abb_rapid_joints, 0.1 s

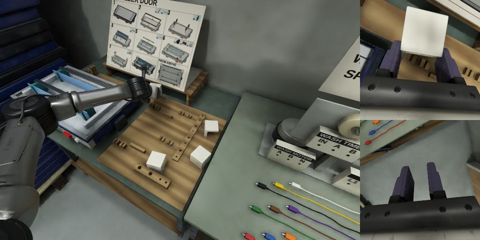R joints 122 78 -74 141 111 -104 66, 303 -321 383, 39 0 -92, -1 -100 0, 25. L joints 59 72 -68 87 -139 54 -117, 592 598 93, 60 38 -70, 54 -84 0, 57. Torso joints 304. Base. Head 44 48. Camera 217 54 623, 48 46 -74, 69 -72 0
T_ROB_R: MoveAbsJ [122.0,77.6,-73.8,140.6,110.9,-104.2,66.1], vmax, fine, tool0;
T_ROB_R: g_MoveTo 25.3;
T_ROB_L: MoveAbsJ [58.6,71.9,-68.1,87.2,-138.5,54.0,-117.5], vmax, fine, tool0;
T_ROB_L: g_MoveTo 57.2;
Set_torso [303.7];
Set_base [0.0,0.0,0.0];
Set_head [43.6,48.1];

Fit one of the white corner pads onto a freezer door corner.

T_ROB_L: MoveAbsJ [59.5,69.9,-67.5,86.8,-142.1,62.2,-110.0], vmax, fine, tool0;
T_ROB_L: g_MoveTo 47.7;
Set_head [43.5,48.1];
